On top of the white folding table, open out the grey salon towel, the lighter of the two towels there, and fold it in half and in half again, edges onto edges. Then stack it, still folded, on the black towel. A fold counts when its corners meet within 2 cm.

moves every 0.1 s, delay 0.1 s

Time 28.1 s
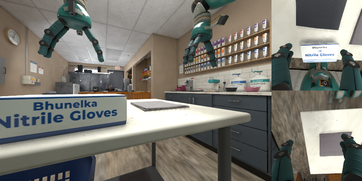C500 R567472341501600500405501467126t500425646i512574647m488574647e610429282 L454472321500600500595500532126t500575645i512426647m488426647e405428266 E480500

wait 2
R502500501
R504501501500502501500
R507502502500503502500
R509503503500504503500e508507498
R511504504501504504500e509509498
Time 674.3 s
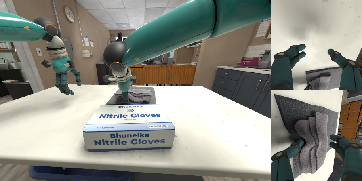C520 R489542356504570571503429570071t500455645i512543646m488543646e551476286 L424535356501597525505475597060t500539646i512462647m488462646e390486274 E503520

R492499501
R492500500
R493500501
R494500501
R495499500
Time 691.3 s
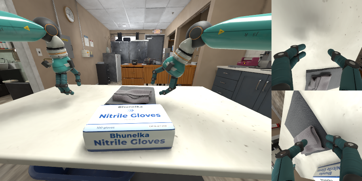C520 R526533353460584537560555441050t500466646i512532646m488533647e596491273 L424535356501597525505475597060t500539646i512462647m488462646e390486274 E503520

R503501500501497501500
hold
hold
hold
R499499499500496497500
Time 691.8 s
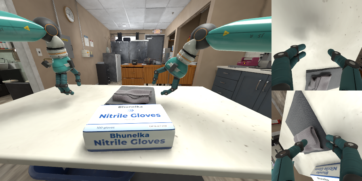C520 R528534353457582537562557445050t500466646i512532646m488533647e598492272 L424535356501597525505475597060t500539646i512462647m488462646e390486274 E503520

R500498498499491495500
R500498497499488494500
R500498497499485492500
R500498497498484491500
R500498497498484491500
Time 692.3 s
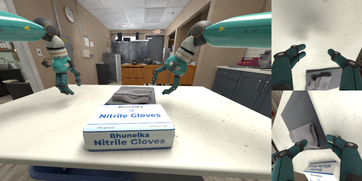C520 R528533352459587529575550457050t500466646i512532646m488533647e595489275 L424535356501597525505475597060t500539646i512462647m488462646e390486274 E503520

R500498497498484492500
R500497497498484492500
R500498497499484491500
R500498496499483491500
R501498497498484491500
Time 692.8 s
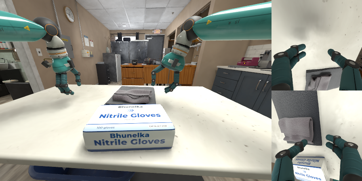C520 R528532350468593515592535481050t500466646i512532646m488533647e587484279 L424535356501597525505475597060t500539646i512462647m488462646e390486274 E503520

R500498497498484491500
R500498497498484491500
R500497497499484492500
R500498496499484492500
R500498496498484491500
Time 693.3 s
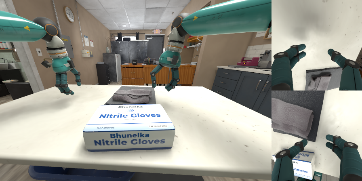C520 R529531348481598504598519510050t500466646i512532646m488533647e579479283 L424535356501597525505475597060t500539646i512462647m488462646e390486274 E503520

R500498497498484491500
R499498498499484492500 L500500500
R500499498502484493500
R500499498504483495500
R500500499505483496500
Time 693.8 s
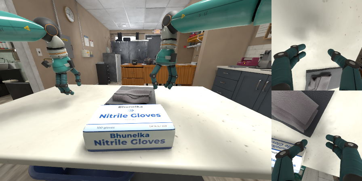C520 R529528348496600500592504539050t500466646i512532646m488533647e572473286 L424533358501597525505475597060t500539646i512462647m488462646e390484276 E503520

R500500500505483497500
R499500500505483497500
R500500500505483497500
R500500499505483497500
R500500499505483497500
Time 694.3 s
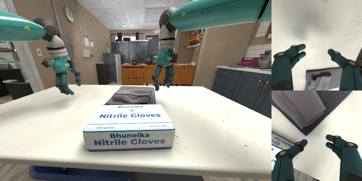C520 R529530347501600509574493567050t500466646i512532646m488533647e575475284 L424535356501597525505475597060t500539646i512462647m488462646e390486274 E503520

R500500500505482497500
R500500500505483497500
R500500500505483497500
R500500499505483497500
R501500500505483496500
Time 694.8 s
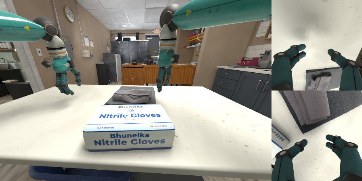C520 R529530346502598519548482586050t500466646i512532646m488533647e580474283 L424535356501597525505475597060t500539646i512462647m488462646e390486274 E503520

R500500500505483497500
R500500500505483497500
R501500500505483497500
R500500500505483497500
R500500500506483497500
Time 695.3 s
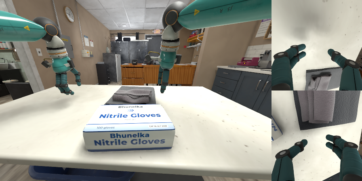C520 R529530346501596529517472594050t500466646i512532646m488533647e585474281 L424535356501597525505475597060t500539646i512462647m488462646e390486274 E503520

R498502501506483498500
R498503503507483500500
R496505504508484502500
R495506504508485503500
R495506505509484504500
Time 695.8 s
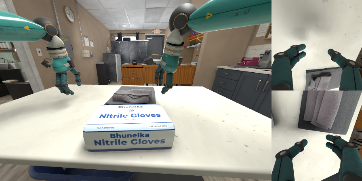C520 R528531348492591540486459590050t500466646i512532646m488533647e591475278 L424535356501597525505475597060t500539646i512462647m488462646e390486274 E503520

R496506505509484504500
R495507505509484504500
R495507506509484504500
R495507506508485504500
R495507505508485504500
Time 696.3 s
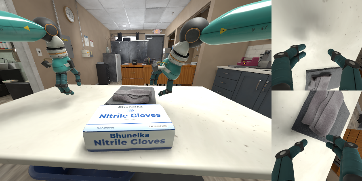C520 R524535350472583549464444575050t500466646i512532646m488533647e598480275 L424535356501597525505475597060t500539646i512462647m488462646e390486274 E503520

R494509505509484504500
R495511506508485503500
R497507504505491502500
hold
hold
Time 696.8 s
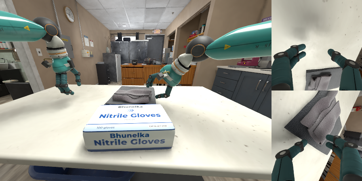C520 R521539353455574550451433555050t500466646i512532646m488533647e600486272 L424535356501597525505475597060t500539646i512462647m488462646e390486274 E503520

R500500500
R500501501500500500500
R497506502502499501500
R495510503503498502500
R495511503503499503500
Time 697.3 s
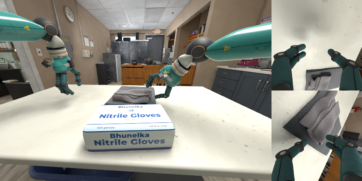C520 R521539354454573551451431554050t500466646i512532646m488533647e600487272 L424535356501597525505475597060t500539646i512462647m488462646e390486274 E503520

R496508503
R498504501501500501500
hold
R500500500
hold
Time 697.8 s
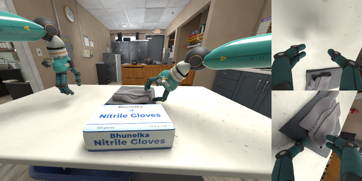C520 R519543355451570552453428551050t500466646i512532646m488533647e599490272 L424535356501597525505475597060t500539646i512462647m488462646e390486274 E503520

hold
R498500500
R497500501
R495501501
R494501501
R493501501
R494500501
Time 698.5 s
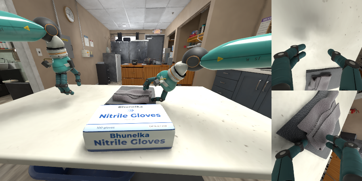C520 R517543355451570552453428551050t500466646i512532646m488533647e598491273 L424535356501597525505475597060t500539646i512462647m488462646e390486274 E503520

R495499501
R497497501
R498495500
R499494500
R500493501
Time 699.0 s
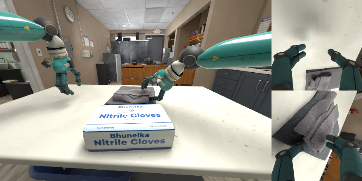C520 R514542355451570552453428551050t500466646i512532646m488533647e596490274 L424535356501597525505475597060t500539646i512462647m488462646e390486274 E503520

R500493501
R500494500
R500496500
R500497500
R500498500
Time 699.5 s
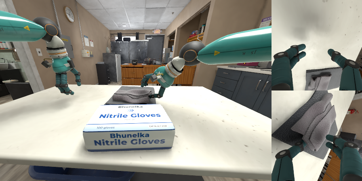C520 R514539356451570552453428551050t500466646i512532646m488533647e596489274 L424535356501597525505475597060t500539646i512462647m488462646e390486274 E503520

hold
hold
R499498500
R499497501
R499495501
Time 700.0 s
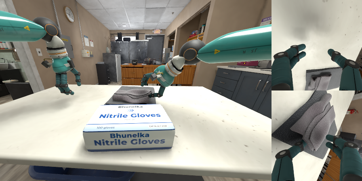C520 R514538356451570552453428551050t500466646i512532646m488533647e596488274 L424535356501597525505475597060t500539646i512462647m488462646e390486274 E503520

R498495500
R498494500500501500500
R499495501
R499495501
R499497501
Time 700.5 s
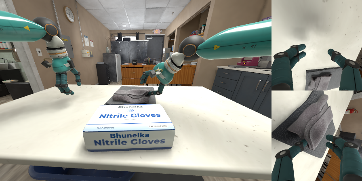C520 R514535356451570553453428552050t500466646i512532646m488533647e596487275 L424535356501597525505475597060t500539646i512462647m488462646e390486274 E503520

R499498500
R499498500
hold
R500500500
hold
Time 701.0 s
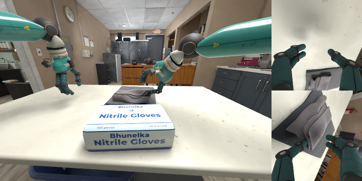C520 R513534356451570553453428552050t500466646i512532646m488533647e596486275 L424535356501597525505475597060t500539646i512462647m488462646e390486274 E503520

hold
R500501501500501499500
R499502502500502499500
R498503504501503500500
R498504505501504500500
R497505504500505500500
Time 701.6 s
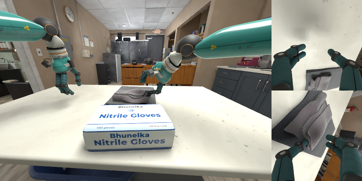C520 R513535358454569555455428553050t500466646i512532646m488533647e595487275 L424535356501597525505475597060t500539646i512462647m488462646e390486274 E503520

R497504504500505500500
R497503504500505500500
R495502504500505500500
R494501504500506500500
R494500504500506500500
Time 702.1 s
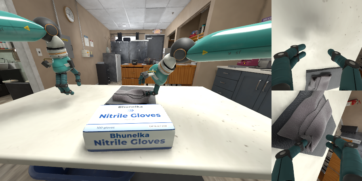C520 R511537360459570559460428557050t500466646i512532646m488533647e591488277 L424535356501597525505475597060t500539646i512462647m488462646e390486274 E503520

R493500503500505500500
R494501503500505500500
R494501504500506500500
R494500504500506500500
R494500503500505500500
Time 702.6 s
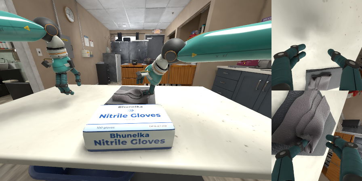C520 R508537362466570563466428561050t500466646i512532646m488533647e586490279 L424535356501597525505475597060t500539646i512462647m488462646e390486274 E503520

R495501502500503500500
R497501501500502500500
R498501501500502500500
hold
R499500500
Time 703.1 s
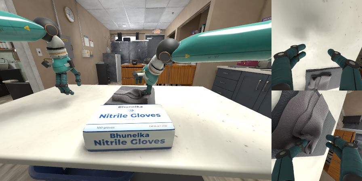C520 R506537363469570564469428563050t500466645i512532646m488533647e582490280 L424535356501597525505475597060t500539646i512462647m488462646e390486274 E503520

hold
hold
R502500499500498500500
R504500498500496500500
R506500498500495500500
R506499497500493500500
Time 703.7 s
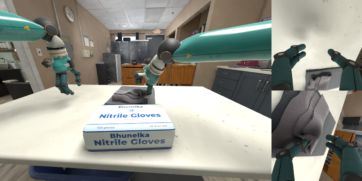C520 R506535364467570564468428562050t500466645i512532646m488533647e584488281 L424533358501597525505475597060t500539646i512462647m488462646e390484276 E503520

R506499496500492500500
R506499496500493500500
R506499497500494500500
R505499498500495500500
R504500499500496500500
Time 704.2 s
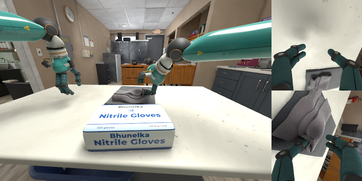C520 R509537360460570559460428557050t500466645i512532646m488533647e589488278 L424535356501597525505475597060t500539646i512462647m488462646e390486274 E503520

R502500499
R501500499500499500500
hold
hold
hold
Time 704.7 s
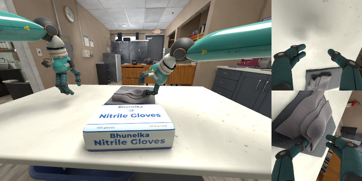C520 R511537360457570558458428555050t500466646i512532646m488533647e591488277 L424535356501597525505475597060t500539646i512462647m488462646e390486274 E503520

R500501499t500505500i500496500m500495500
R501502499
R502503499t500505500i500496500m500495500
R501503498t500505500i500496500m500495500
R501503498t500505500i500496500m500495500
R501502498t500505500i500496500m500495500
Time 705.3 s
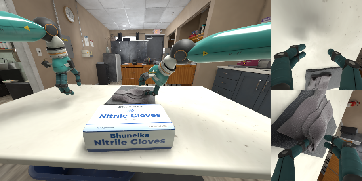C520 R511538359457570558458428556038t500472646i512528646m488527647e591488277 L424535356501597525505475597060t500539646i512462647m488462646e390486274 E503520

R502502499t500505500i500496500m500495500
R502503499t500505500i500496500m500495500
R501503499t500505500i500496500m500495500
R501503498t500505500i500496500m500495500
R501503498t500505500i500496500m500495500
